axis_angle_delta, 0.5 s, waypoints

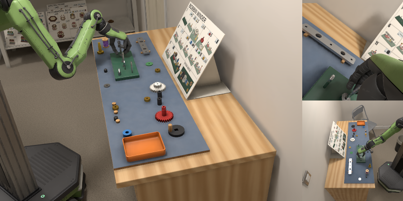R 473 -319 58, 2 -2 -100, 79 -62 2, 24, tips 15 27 124, 24 66 125, 6 66 125, -10 42 57. Base. Camera -603 -1436 780, 63 55 -55, 63 -78 -6

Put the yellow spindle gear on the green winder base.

position: 0.0 3.1 6.6; rotation: 0.15 0.27 0.95 3.7; gripper: 2.5; thumb: 0.0 -0.1 0.0; index: 0.0 0.0 0.0; middle: 0.0 0.1 0.0; ring: 0.0 -0.2 0.8
base: 0.0 0.0 0.0
